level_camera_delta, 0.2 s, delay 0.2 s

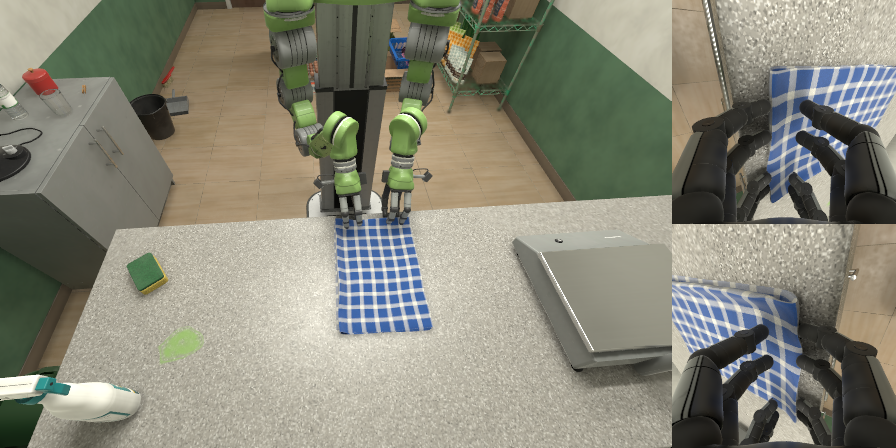R 49 712 522, 14 87 -47, -5 48 88, 28, tips 18 -22 146, 18 21 146, -18 21 146, -18 -20 146. L 169 710 533, -7 87 -49, 10 -49 -87, 27, tips 19 23 146, 18 -21 147, -18 -21 146, -18 21 146. Camera 741, 0 81 58, 100 0 0

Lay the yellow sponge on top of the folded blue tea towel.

R500498501500500500503t500499501i500501500m500503500r500497500 L500499501500500500503t500500500i500497500m500497500r500502500
